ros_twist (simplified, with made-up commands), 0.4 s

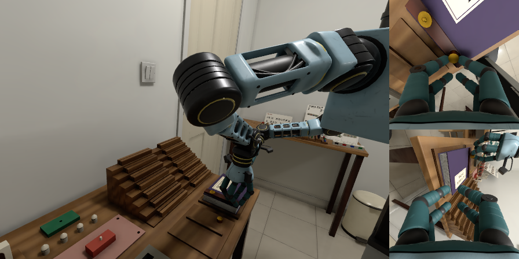R 406 32 90, -25 85 -47, -13 45 88, 12, tips 18 -14 131, 19 14 131, -19 14 131, -19 -14 131. L 247 244 64, 0 0 -100, -21 -98 0, 14, tips 19 14 131, 19 -16 131, -19 -10 129, -19 11 130. Base. Camera -101 684 454, 78 -56 -28, -56 -83 8

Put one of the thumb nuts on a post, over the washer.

right_twist: {linear: {x: 0.000, y: 0.000, z: 0.000}, angular: {x: 0.00, y: 0.00, z: 0.00}}
right_gripper: {position: 0.012}
right_thumb: {thumb_x: 0.000, thumb_y: 0.000, thumb_z: 0.000}
right_index: {index_x: 0.000, index_y: 0.000, index_z: 0.000}
right_middle: {middle_x: 0.000, middle_y: 0.000, middle_z: 0.000}
right_ring: {ring_x: 0.000, ring_y: 0.000, ring_z: 0.000}
left_twist: {linear: {x: 0.034, y: 0.030, z: -0.002}, angular: {x: 0.00, y: 0.00, z: -2.21}}
left_gripper: {position: 0.000}
left_thumb: {thumb_x: 0.000, thumb_y: -0.004, thumb_z: -0.001}
left_index: {index_x: 0.000, index_y: 0.005, index_z: -0.002}
left_middle: {middle_x: 0.000, middle_y: 0.007, middle_z: -0.001}
left_ring: {ring_x: 0.000, ring_y: -0.005, ring_z: -0.001}
cmd_vel: {linear: {x: 0.000, y: 0.000}, angular: {z: 0.000}}
